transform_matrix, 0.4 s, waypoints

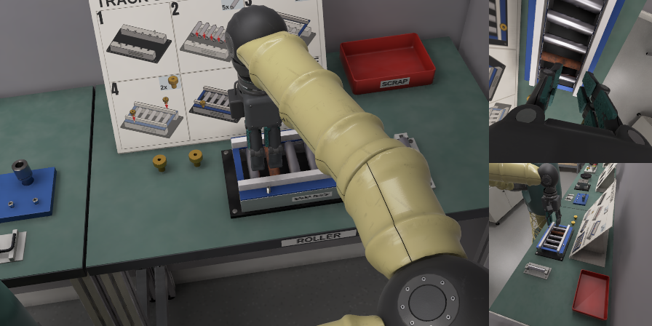R 642 7 957, 0 0 -100, -53 -85 0, 39. Camera 219 -543 1700, 38 55 -74, 77 -63 -7
matrix: 0.850 -0.527 -0.001 0.642 -0.527 -0.850 -0.002 0.007 0.000 0.002 -1.000 0.957; gripper: 0.039

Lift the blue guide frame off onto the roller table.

matrix: 0.849 -0.528 -0.001 0.667 -0.528 -0.849 -0.001 -0.035 0.000 0.002 -1.000 0.947; gripper: 0.035
